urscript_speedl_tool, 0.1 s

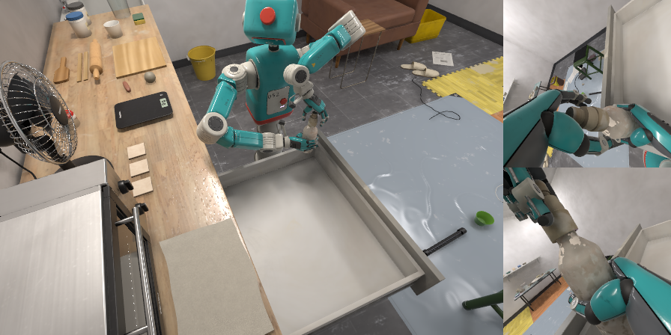R 179 658 676, 80 5 60, 60 -6 -80, 18, tips 10 14 80, 11 45 80, 3 38 81, -8 41 79, -18 58 72. L 165 581 662, -7 100 3, -94 -8 34, 47, tips 10 -2 82, 16 -59 83, 4 -59 83, -7 -27 42, -14 -26 39. Camera 1588, -4 77 63, 100 6 0

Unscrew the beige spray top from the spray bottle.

speedl(in_tool([0.000, 0.000, 0.000, 0.00, 0.00, 0.00]), a=5) # right
rq_move(242) # right
set_thumb([0.000, 0.000, 0.000]) # right
set_index([0.000, 0.000, 0.000]) # right
set_middle([0.000, 0.000, 0.000]) # right
set_ring([0.000, 0.000, 0.000]) # right
set_little([0.000, 0.000, 0.000]) # right
speedl(in_tool([0.007, -0.005, -0.008, -0.05, -0.06, 1.95]), a=5) # left
rq_move(65) # left
set_thumb([0.000, 0.000, 0.000]) # left
set_index([0.000, 0.000, 0.000]) # left
set_middle([0.000, 0.000, 0.000]) # left
set_ring([0.000, 0.000, 0.000]) # left
set_little([0.000, 0.000, 0.000]) # left
